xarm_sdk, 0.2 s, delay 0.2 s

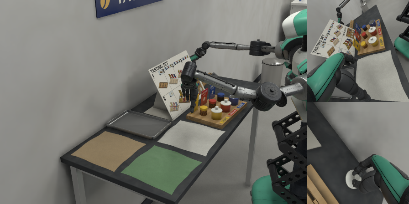R 666 -508 874, 1 -1 -100, 100 0 1, 9, tips 14 33 124, 24 55 126, 6 59 125, -10 42 56, -22 42 51. L 595 307 1022, 0 0 -100, 0 100 0, 96, tips 15 12 123, 21 -106 124, 4 -106 125, -13 -107 122, -28 -104 102. Base. Camera 523 1688 1676, 16 -89 -42, -99 -17 -3
right.set_servo_cartesian([666.2, -508.0, 873.6, 179.7, 0.4, 90.0])
right.set_gripper_position(83)
right.move_thumb(14.4, 32.5, 124.1)
right.move_index(24.4, 55.3, 125.8)
right.move_middle(5.9, 58.7, 125.0)
right.move_ring(-9.5, 41.7, 56.0)
right.move_little(-21.8, 41.5, 50.8)
left.set_servo_cartesian([594.7, 306.9, 1021.8, -179.8, 0.1, -179.8])
left.set_gripper_position(850)
left.move_thumb(15.1, 12.0, 123.1)
left.move_index(21.1, -105.7, 124.2)
left.move_middle(4.0, -106.2, 125.3)
left.move_ring(-12.5, -106.9, 121.6)
left.move_little(-28.1, -104.4, 102.2)
base.move(0.0, 0.0, 0.0)

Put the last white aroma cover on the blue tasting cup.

right.set_servo_cartesian([636.0, -493.2, 903.2, 180.0, 0.3, 96.4])
right.set_gripper_position(0)
right.move_thumb(15.8, 42.4, 121.3)
right.move_index(22.8, 48.9, 123.6)
right.move_middle(5.8, 54.7, 123.2)
right.move_ring(-10.6, 43.6, 55.2)
right.move_little(-21.4, 41.6, 50.6)
left.set_servo_cartesian([594.8, 306.9, 1021.9, -179.8, 0.1, -179.8])
